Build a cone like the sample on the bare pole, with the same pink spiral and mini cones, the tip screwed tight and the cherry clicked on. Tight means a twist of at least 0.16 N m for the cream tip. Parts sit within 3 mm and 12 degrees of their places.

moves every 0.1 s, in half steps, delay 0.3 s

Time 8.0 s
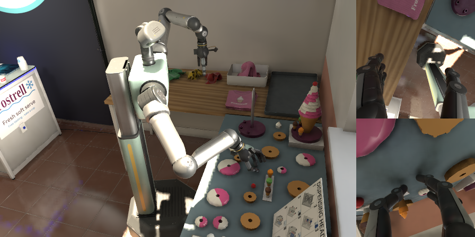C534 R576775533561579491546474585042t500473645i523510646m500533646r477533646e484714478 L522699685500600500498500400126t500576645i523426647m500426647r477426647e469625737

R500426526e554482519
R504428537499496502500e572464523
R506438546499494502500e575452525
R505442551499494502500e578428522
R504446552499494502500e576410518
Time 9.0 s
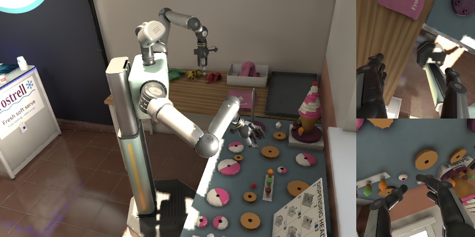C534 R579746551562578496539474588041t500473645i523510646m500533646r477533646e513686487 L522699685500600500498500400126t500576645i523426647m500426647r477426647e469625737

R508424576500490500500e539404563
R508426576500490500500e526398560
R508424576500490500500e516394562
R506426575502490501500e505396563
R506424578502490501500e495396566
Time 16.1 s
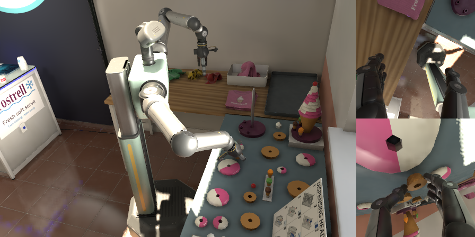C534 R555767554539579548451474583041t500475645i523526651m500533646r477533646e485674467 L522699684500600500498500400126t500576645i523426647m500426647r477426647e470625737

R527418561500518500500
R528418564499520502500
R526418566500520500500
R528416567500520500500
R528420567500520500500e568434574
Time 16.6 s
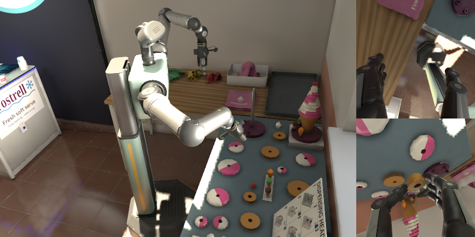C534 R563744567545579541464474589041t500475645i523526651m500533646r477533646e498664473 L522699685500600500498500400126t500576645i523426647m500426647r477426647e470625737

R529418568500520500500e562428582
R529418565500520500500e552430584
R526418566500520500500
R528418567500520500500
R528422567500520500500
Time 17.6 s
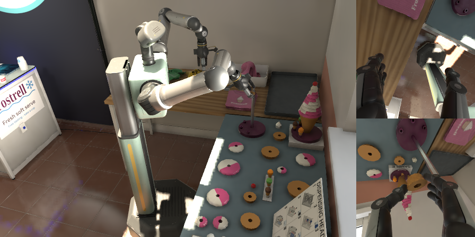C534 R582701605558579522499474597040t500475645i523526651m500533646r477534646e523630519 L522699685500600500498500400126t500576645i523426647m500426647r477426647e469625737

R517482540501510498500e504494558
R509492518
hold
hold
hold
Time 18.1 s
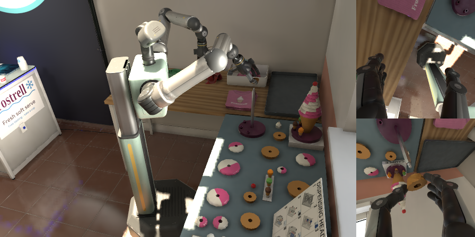C534 R589693619560579514511474596040t500475645i523526651m500533646r477534646e525625538 L522699685500600499498499400126t500576645i523426647m500426647r477426647e469625737

hold
R494516498500502500500
R492534494
R494540492
R495536493
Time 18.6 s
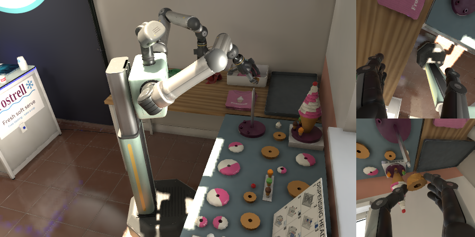C534 R589693619560579515511474596040t500475645i523526651m500533646r477534646e525625538 L522699685500600500498500400126t500576645i523426647m500426647r477426647e469625737

R495536496
R497534497
R497532497
R498534499
R500546497e510518510
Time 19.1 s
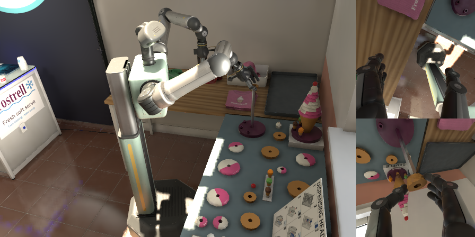C534 R588704618560579514512474596040t500475645i523526651m500533646r477534646e528630538 L522699685500600500498500400126t500576645i523426647m500426647r477426647e469625737

R500562497
R500578497
R501594496
R501598498
R501598498e519556518
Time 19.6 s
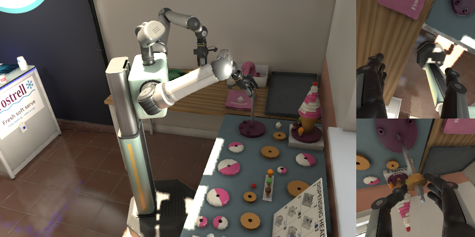C534 R588720618560579514512474596040t500476645i523526651m500533646r477534646e532638539 L522699685500600500498500400126t500576645i523426647m500426647r477426647e469625737

R503598497e516554518
R503598497e514558517
R503598497
R501594498
R501580498
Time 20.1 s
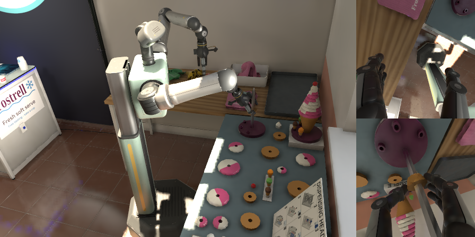C534 R588745618560579514512474596040t500476645i523526651m500533646r477534646e536651542 L522699685500600500498500400126t500576645i523426647m500426647r477426647e469625737

R502560501e504540514
R502540501e503522515
R500526500e501516508
R500512500500502500500e502514507
hold
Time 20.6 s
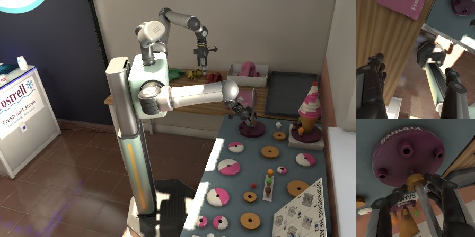C534 R588768617560579514512474596040t500476645i523526651m500533646r477534646e538666546 L522699685500600500498500400126t500576645i523426647m500426647r477426647e469625737

hold
hold
Rt500498500i500490498
R503494497t500499500i500497499
Ri500501500
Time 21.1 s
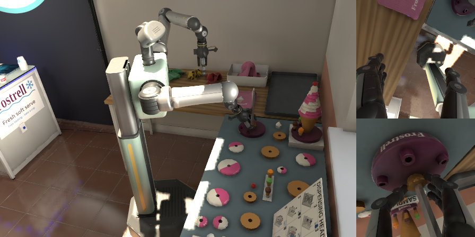C534 R588770618560579513512474596040t500476645i523526651m500533646r477534646e539668546 L522699685500600500498500400126t500576645i523426647m500426647r477426647e469625737

Rm500501500r500501500
R503492497t500501500i500501500m500502500r500502500
R498490496t500500499i500501500
R481486495t500498499i500502499m500504500r500504500
R462480490t500492500i500504498m500507500r500507500
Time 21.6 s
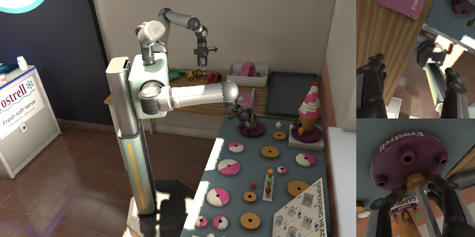C534 R588770618560579513512474596043t500473645i523528651m500534646r477534646e539668546 L522699685500600500498499400126t500576645i523426647m500426647r477426647e469625737

R443472484t500489500i500507496m500510500r500510500
R432466478t500487500i500510497m500511500r500511500e497472485
R435468462500504500500i500509498m500507500r500507500
R441472446500510500500m500503500r500503500
R450478428498514499500i500502499m500499500r500499500
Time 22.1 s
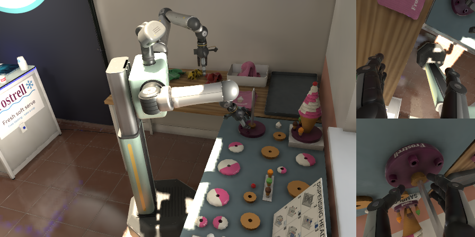C534 R577763615560579514512474596062t500464645i523535647m500544646r477544646e538663543 L522699685500600500498500400126t500576645i523426647m500426647r477426647e469625737

R459486415497516500500t500499500e495484465
R468492407499518502500m500497500r500497500e493484458
R473496400497520500500e491488451
R477502396497520500500m500497500r500497500e489496444
R483502395497520500500m500497500r500497500e485496439
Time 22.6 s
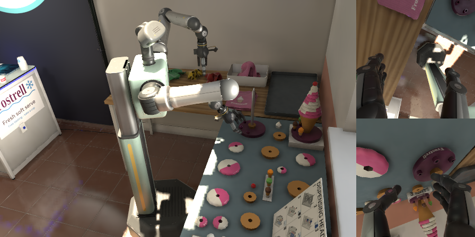C534 R564758595561579506524474593069t500459645i523540646m500546646r477546646e536658532 L522699685500600499498499400126t500576645i523426647m500426647r477426647e469625737

R485504392497522500500m500497500r500497500e481496432
R485504392500522500500m500497500r500497500e476496431
R484504391500522500500m500497500r500497500
R484502394497520500500
R484504394497520500500
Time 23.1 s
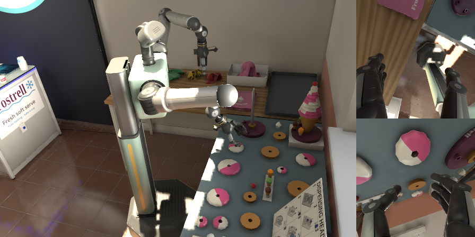C534 R559759566561579493542475587065t500459645i523540646m500542646r477542646e531657514 L522699685500600499498499400126t500576645i523426647m500426647r477426647e469625737

R485504392497522500500e451500418
R485504392497522500500e444500420
R485504395498520499500e428520408
R484504394500520500500e412534399
R485502392500522500500e397546402
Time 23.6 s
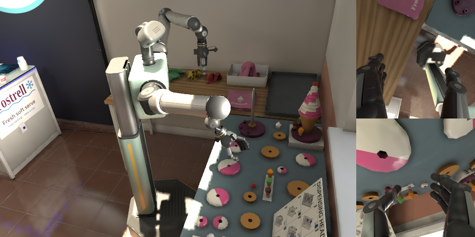C534 R554760536558579480559477578063t500459645i523540646m500540646r477540646e518657492 L522699685500600499498499400126t500576645i523426647m500426647r477426647e469625737

R485502392498522499500e391548416
R484504391497520500500e391538428
R486502398499520502500e397532446
R488502405500520500500e405528458
R488502426498514499500
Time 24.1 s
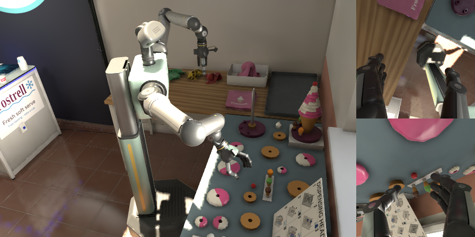C534 R549762506552579468573478565063t500459645i523540646m500540646r477540646e489668468 L522699684500600500498500400126t500576645i523426647m500426647r477426647e469625737

R491500451498508499500
R495498478
R499498494500502500500
hold
R499498502
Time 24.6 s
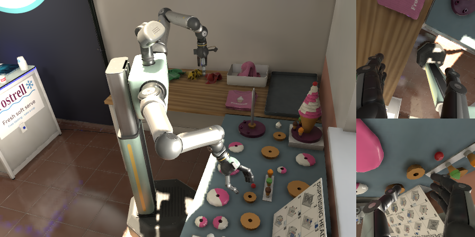C534 R547762489548579462580478556063t500459645i523540646m500540646r477540646e471672462 L522699684500600500498500400126t500576645i523426647m500426647r477426647e469625737

hold
hold
R508514496
R520530491
R527542486
R530546483
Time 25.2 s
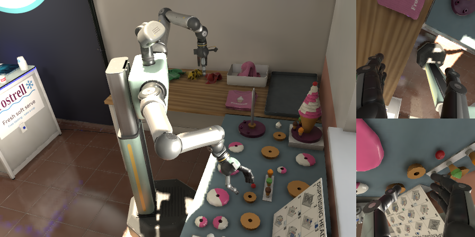C534 R547762489548579462580478556063t500459645i523540646m500540646r477540646e471672462 L522699684500600500498500400126t500576645i523426647m500426647r477426647e469625737

R524540483
R516528487
R508514494
hold
hold
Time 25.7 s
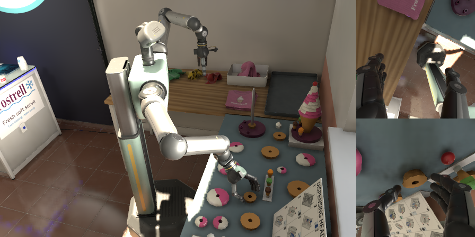C534 R554773485547579461581479555063t500459645i523540646m500540646r477540646e476674463 L522699684500600500498500400126t500576645i523426647m500426647r477426647e469625737

hold
Rt500508500i500491500
Ri500490501
Ri500490501
Ri500490501
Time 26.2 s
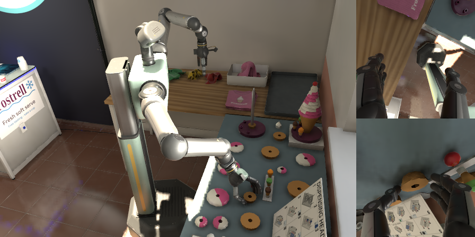C534 R555775484548579461580479556062t500460645i523538646m500540646r477540646e476675463 L522699684500600500498500400126t500576645i523426647m500426647r477426647e469625737

Rt500505500i500490501
Rt500507499i500489500
Rt500509499i500488499
Rt500511499
Rt500513498
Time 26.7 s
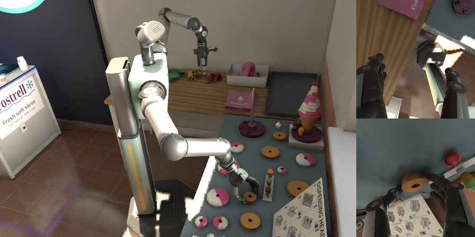C534 R555775484548579461580478556057t500465645i523530649m500540646r477540646e476675463 L522699684500600500498500400126t500576645i523426647m500426647r477426647e469625737

Rt500513498
hold
hold
R497478500
R499454502
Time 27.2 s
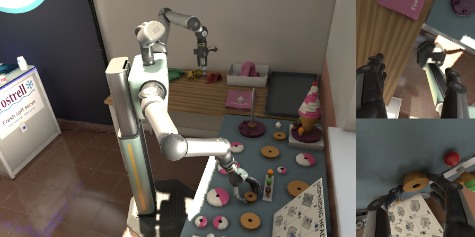C534 R555775484548579461580478556054t500468645i523532649m500540646r477540646e476675463 L522699684500600500498500400126t500576645i523426647m500426647r477426647e469625737

R501432514500498500500
R501424527500494500500
R506432536498492499500
R510446544498492499500
R513450557500488500500
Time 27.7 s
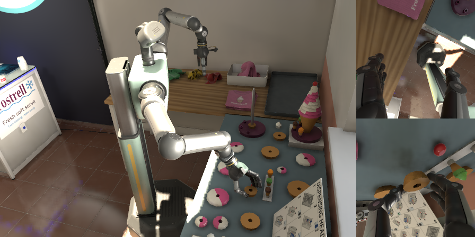C534 R555762487549579463579478558053t500469645i523533650m500540646r477540646e474672462 L522699684500600500498500400126t500576645i523426647m500426647r477426647e469625737

R513448570499486502500e553472520
R515446580499484502500e567466529 Le500498500
R517446589500482500500e573460537
R518446592500482500500e573440547
R518446592500482500500e571426553
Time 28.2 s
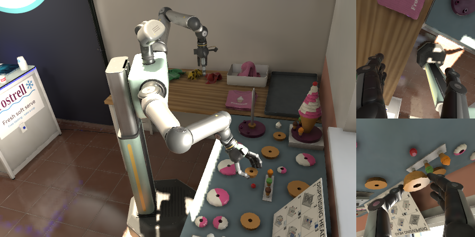C534 R559749501553579468572478566053t500469645i523533650m500540646r477540646e482668465 L522699684500600500498500400126t500576645i523426647m500426647r477426647e470624737

R518450592500482500500e566424562
R518452595500482500500e559422567
R519454593500482500500e549428569
R519454596499480502500e544444567
R519454596500480500500e536454563
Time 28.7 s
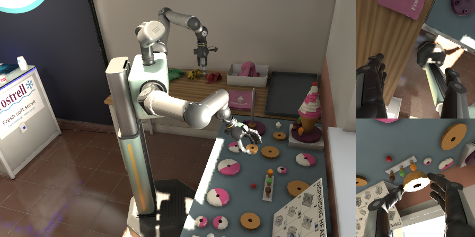C534 R565735527558579478559478577053t500469645i523533650m500540646r477540646e501651478 L522699685500600500498500400126t500576645i523426647m500426647r477426647e469625737

R519454593500482500500e528446567
R518454592500482500500e522446567
R518454595502480501500e520462561
R519454596502480501500e520472555
R519454593501480498500e517478555
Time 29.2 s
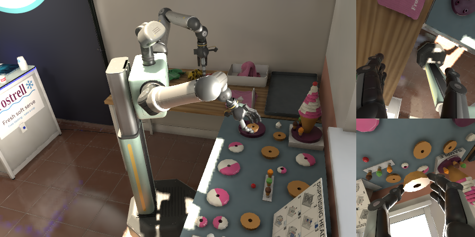C534 R573722556561579489543479588053t500469645i523533650m500540646r477540646e514631501 L522699685500600500498500400126t500576645i523426647m500426647r477426647e469625736

R518454592501482498500e515480554
R519454593500482500500e514482555
R519454593500480500500e512484554
R518454592501480498500e510486554
R518452592501482498500e510486557
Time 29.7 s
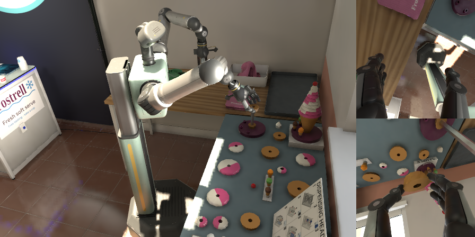C534 R579711580562579499529479593053t500469645i523533650m500540646r477540646e518625513 L522699685500600500498500400126t500576645i523426647m500426647r477426647e469625737

R519454593500482500500e509490559
R519456591500480500500
R517458581501482498500
R512466564503486500500
R508478540503492500500
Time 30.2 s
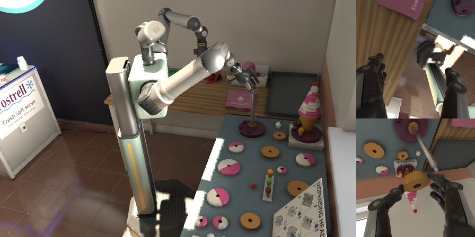C534 R585699606561579510512479597053t500469645i523533650m500540646r477540646e521621530 L522699685500600500498500400126t500576645i523426647m500426647r477426647e469625737

R503488518501496498500
hold
hold
hold
hold
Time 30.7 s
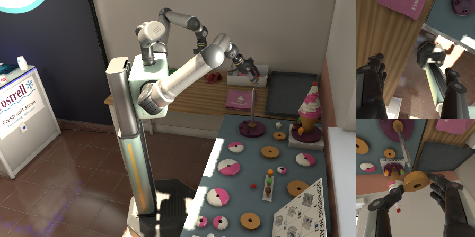C534 R589692619560579516503479598053t500469645i523533650m500540646r477540646e522620539 L522699685500600500498500400126t500576645i523426647m500426647r477426647e469625736

hold
hold
hold
R497498495
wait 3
R498518496500498500500
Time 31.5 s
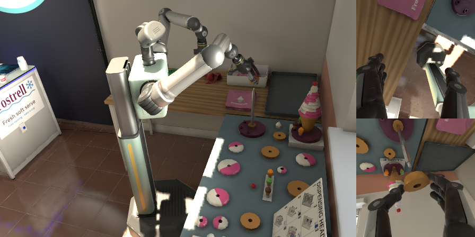C534 R589693619560579516502478598053t500469645i523533650m500540646r477540646e522621539 L522699685500600500498499400126t500576645i523426647m500426647r477426647e469625736

R501536493
R502542491
R499540494
R498538496
R497536497
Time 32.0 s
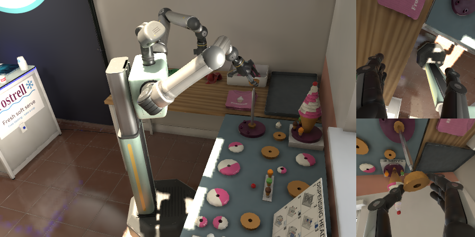C534 R589697618560579516502479598053t500469645i523533650m500540646r477540646e523623538 L522699685500600499498499400126t500576645i523426647m500426647r477426647e469625736

R497534497
R497538497
R500554497
R500576497
R500592497e524546512
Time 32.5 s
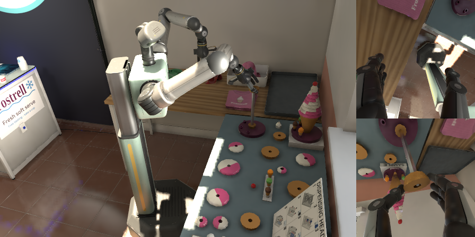C534 R589707618559579516502478598053t500469645i523533650m500540646r477540646e527628538 L522699685500600500498500400126t500576645i523426647m500426647r477426647e469625737

R500600497e524552515
R501604498e524560515
R503606497e521564515
R503602497e519566515
R500600497e516564515
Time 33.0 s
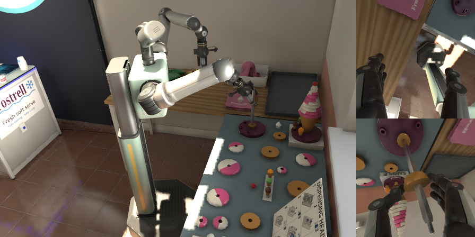C534 R589729618559579516502479598052t500470645i523533650m500540646r477540646e532639540 L522699685500600500498500400126t500576645i523426647m500426647r477426647e469625737

R500586497t500496500
R501570498t500494500
R501548496t500492499
R499530494
R499514494t500500499
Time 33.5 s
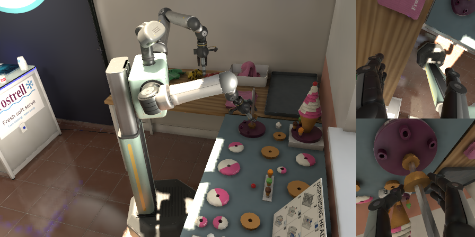C534 R589757618559579516502479598053t500469645i523533650m500540646r477540646e537656544 L522699685500600500498500400126t500576645i523426647m500426647r477426647e469625736

Rt500503500
Rt500504501
hold
hold
Rt500497500i500507497m500495500r500495500
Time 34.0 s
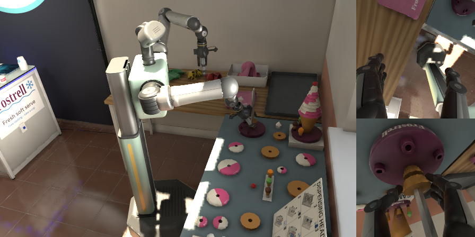C534 R589765619559579517501478598058t500464644i523529649m500540646r477540646e538662545 L522699685500600500498500400126t500576645i523426647m500426647r477426647e469625736

R501496493t500493500i500512497m500499500r500499500
R501494493t500490499i500517496m500503500r500503500
Rt500489500i500516498m500507500r500508500
R498494499t500491500i500508500m500507500
R496492499i500502501m500505500
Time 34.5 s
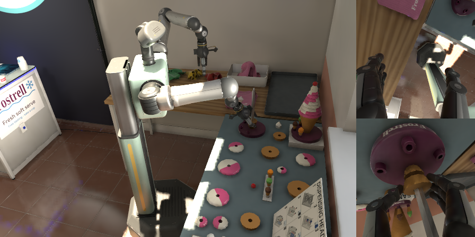C534 R589765618560579516502478598060t500463645i523536647m500540647r477538646e538662545 L522699685500600500498500400126t500576645i523426647m500426647r477426647e469625736

R481488495t500497500m500501500r500502500
R465484489e498482496
R449476484
R440466479
R441464467
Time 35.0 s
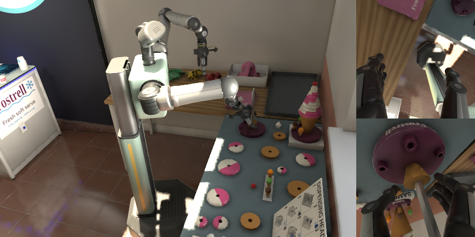C534 R587763617560579516502479598076t500453645i523546646m500547647r477545646e538660544 L522699685500600499498499400126t500576645i523426647m500426647r477426647e469625737

R452468455
R479482441e491478454
R507494431497502500500
R527504439
R541510451
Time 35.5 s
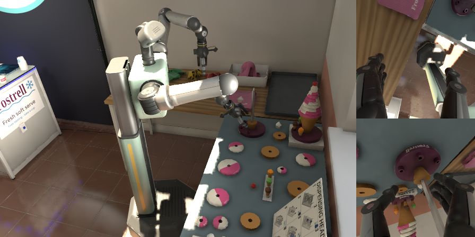C534 R573755609560579517501478598076t500453645i523546646m500547647r477545646e536652534 L522699685500600499498499400126t500576645i523426647m500426647r477426647e469625737

R561514457498502499500e495512468
R580514462e498514480
R591514474500502500500e502518494
R595514485500502500500e507536501
R593512494498502499500e509548508
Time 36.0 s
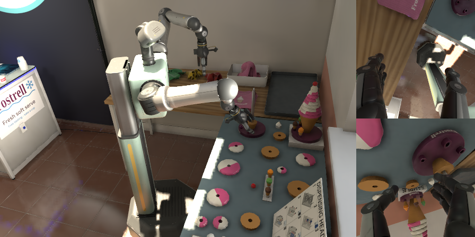C534 R585758594560579514503480598076t500453645i523546646m500547647r477545646e534654524 L522699685500600500498500400126t500576645i523426647m500426647r477426647e469625737

R582510498e511538522
R562508500
R540502502
R518500500500502500500
hold
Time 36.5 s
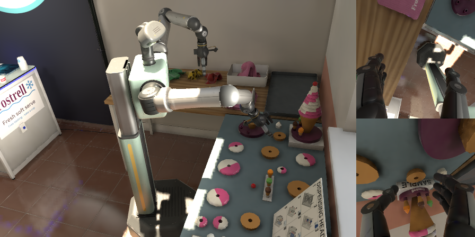C534 R608762591560579512505482598076t500453645i523546646m500547647r477545646e535662526 L522699685500600500498500400126t500576645i523426647m500426647r477426647e469625737

R498498499
R498498499
hold
hold
R507514501
R520530504
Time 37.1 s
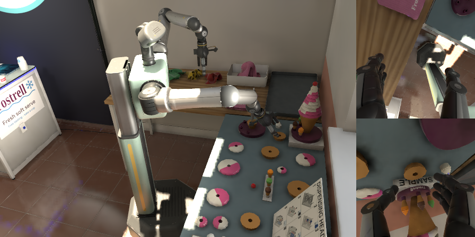C534 R614762591560579511505482598076t500453645i523546646m500547647r477545646e536664528 L522699685500600500498500400126t500576645i523426647m500426647r477426647e469625737

R530544504
R535546505
R527540504e505534532
R520528504
R510514500
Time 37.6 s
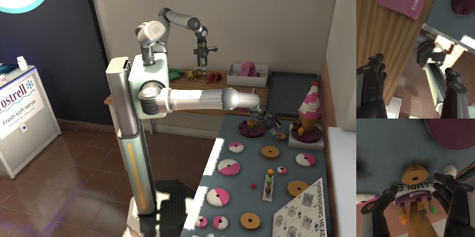C534 R620771592560579511506482598076t500453645i523546646m500547647r477545646e538672534 L522699685500600500498500400126t500576645i523426647m500426647r477426647e469625737

hold
hold
Rt500510500i500492500
Ri500486501
Ri500487501
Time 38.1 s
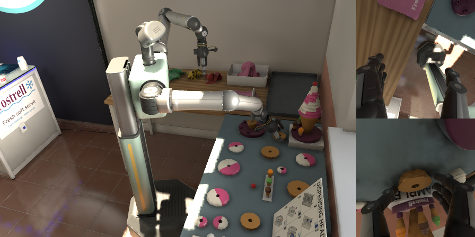C534 R623776593560579511505482598076t500453645i523546646m500547647r477545646e538675537 L522699685500600500498500400126t500576645i523426647m500426647r477426647e469625737

Ri500487500
Rt500507499i500486499
Rt500510499i500486499
Rt500513498
Rt500515497
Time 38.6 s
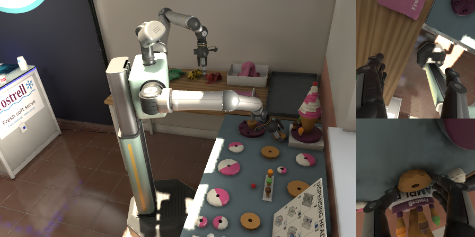C534 R623775593560579511505482598070t500459645i523536648m500547647r477545646e538675537 L522699685500600500498500400126t500576645i523426647m500426647r477426647e469625737

Rt500517497
Rt500517497
hold
hold
R498478499
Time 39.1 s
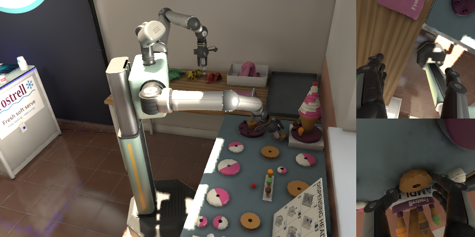C534 R623775593560579511505482598065t500463644i523539648m500547647r477545646e538675537 L522699685500600500498500400126t500576645i523426647m500426647r477426647e469625737

R498454499
R494430501
R489418504500498500500e496444489
R484406507
R478404511500496500500
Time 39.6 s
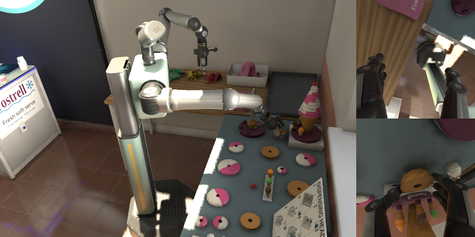C534 R623767593560579511505482598064t500465644i523541649m500546647r477545646e538669535 L522699685500600500498500400126t500576645i523426647m500426647r477426647e469625737

R475400515500494500500
R475398515500496500500e486438491
R473396517500496500500e484436497
R472396516500496500500e483438499
R470396517500496500500
